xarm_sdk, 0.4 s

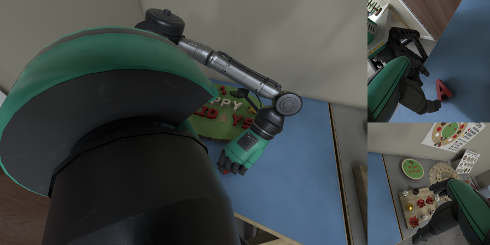R 426 66 381, 0 0 -100, 100 0 0, 96, tips 15 -12 123, 21 106 124, 4 106 125, -13 107 122, -28 104 102. L 235 247 57, 0 1 -100, 97 23 1, 38, tips 15 -10 124, 15 -83 125, 6 -43 74, -10 -41 66, -22 -39 60. Base. Head 71 47. Camera 61 75 499, 16 64 -75, 94 -33 -8
right.set_servo_cartesian([425.5, 66.2, 380.8, -179.8, 0.1, 90.0])
right.set_gripper_position(850)
right.move_thumb(14.9, -12.0, 123.1)
right.move_index(21.1, 105.6, 124.2)
right.move_middle(3.9, 106.2, 125.3)
right.move_ring(-12.5, 106.7, 121.6)
right.move_little(-28.2, 104.3, 102.2)
left.set_servo_cartesian([235.5, 247.1, 57.5, 179.7, -0.4, 103.3])
left.set_gripper_position(340)
left.move_thumb(15.1, -9.9, 124.5)
left.move_index(14.9, -83.2, 125.4)
left.move_middle(6.3, -43.4, 74.5)
left.move_ring(-9.8, -40.6, 66.5)
left.move_little(-21.5, -39.2, 59.8)
base.move(0.0, 0.0, 0.0)
head.move(71.0, 47.1)

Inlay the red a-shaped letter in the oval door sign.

right.set_servo_cartesian([425.4, 66.9, 380.7, -179.8, 0.1, 90.0])
left.set_servo_cartesian([233.9, 245.3, 44.3, 179.9, -0.1, 103.0])
left.set_gripper_position(339)
left.move_thumb(15.2, -10.1, 124.5)
left.move_index(14.9, -83.4, 125.4)
left.move_middle(6.4, -43.4, 74.6)
left.move_ring(-9.7, -39.9, 66.1)
left.move_little(-20.7, -38.7, 59.2)
